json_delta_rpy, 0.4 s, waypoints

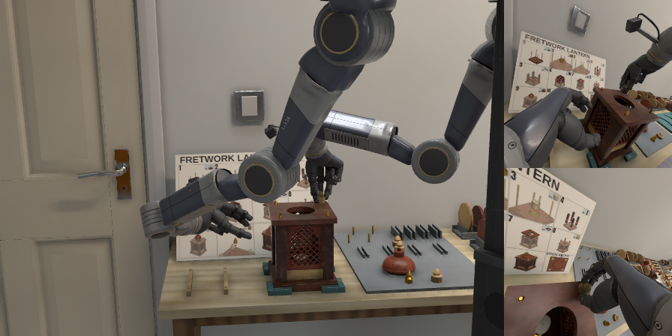R 487 -44 188, 0 -1 -100, 43 -90 0, 19, tips 15 29 124, 24 62 126, 6 63 125, -10 43 56, -22 42 51. L 502 166 144, -35 -80 -49, -84 51 -22, 51, tips 15 -14 125, 24 -80 126, 6 -80 126, -10 -40 66, -21 -39 59. Base. Camera -661 887 581, 82 -53 -21, -54 -84 -3

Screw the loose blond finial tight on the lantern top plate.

{"right": {"position": {"x": -0.1, "y": 0.8, "z": 0.7}, "rotation": {"roll": 0.1, "pitch": 0.1, "yaw": 21.5}, "grip": 0.28, "thumb": {"thumb_x": -0.5, "thumb_y": -4.3, "thumb_z": -0.7}, "index": {"index_x": 0.2, "index_y": 5.3, "index_z": -0.3}, "middle": {"middle_x": 0.0, "middle_y": 5.0, "middle_z": -0.6}, "ring": {"ring_x": -0.1, "ring_y": 0.3, "ring_z": -0.2}, "little": {"little_x": 0.6, "little_y": -0.6, "little_z": 0.7}}, "left": {"position": {"x": 0.0, "y": 0.1, "z": 0.0}, "grip": 0.54, "thumb": {"thumb_x": -0.1, "thumb_y": -0.2, "thumb_z": 0.0}, "index": {"index_x": 0.0, "index_y": -0.2, "index_z": 0.0}, "middle": {"middle_x": -0.1, "middle_y": 0.1, "middle_z": -0.1}, "ring": {"ring_x": 0.0, "ring_y": -0.1, "ring_z": 0.0}, "little": {"little_x": 0.2, "little_y": 0.1, "little_z": 0.0}}, "base": {"forward": 0.2, "left": -0.3, "turn_left": 0.0}}
